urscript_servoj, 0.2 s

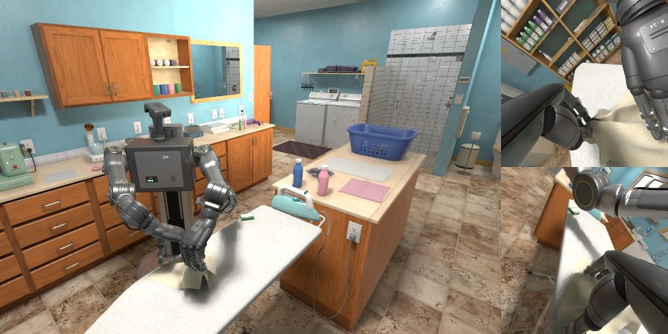R joints 86 -9 29 50 -91 -76, 729 197 918, 11 7 -99, -35 94 3, 107, tips 18 -6 148, 25 116 151, 5 121 149, -15 121 145, -34 120 124. L joints 69 29 58 45 -93 -36, 865 299 990, 11 9 -99, -70 71 -1, 1, tips 19 -46 146, 25 -69 148, 4 -61 149, -15 -60 145, -32 -63 130. Torso joints 589. Camera 1574 434 1611, -93 6 -36, 7 100 -1
servoj([1.4950, -0.1597, 0.5019, 0.8777, -1.5850, -1.3236]) # right
rq_move(17) # right
set_thumb([0.018, -0.006, 0.148]) # right
set_index([0.025, 0.116, 0.151]) # right
set_middle([0.005, 0.121, 0.149]) # right
set_ring([-0.015, 0.121, 0.145]) # right
set_little([-0.034, 0.120, 0.124]) # right
servoj([1.2053, 0.5103, 1.0162, 0.7856, -1.6217, -0.6248]) # left
rq_move(253) # left
set_thumb([0.019, -0.046, 0.146]) # left
set_index([0.025, -0.069, 0.148]) # left
set_middle([0.004, -0.061, 0.149]) # left
set_ring([-0.015, -0.060, 0.145]) # left
set_little([-0.032, -0.063, 0.130]) # left
set_torso([0.589])

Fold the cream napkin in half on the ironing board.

servoj([1.5039, -0.1680, 0.4646, 0.8710, -1.5658, -1.3486]) # right
rq_move(38) # right
set_thumb([0.018, -0.001, 0.148]) # right
set_index([0.025, 0.110, 0.149]) # right
set_middle([0.005, 0.116, 0.149]) # right
set_ring([-0.015, 0.111, 0.145]) # right
set_little([-0.033, 0.112, 0.128]) # right
rq_move(255) # left
set_thumb([0.018, -0.048, 0.146]) # left
set_index([0.025, -0.068, 0.148]) # left
set_middle([0.004, -0.058, 0.148]) # left
set_ring([-0.015, -0.061, 0.145]) # left
set_little([-0.033, -0.063, 0.130]) # left
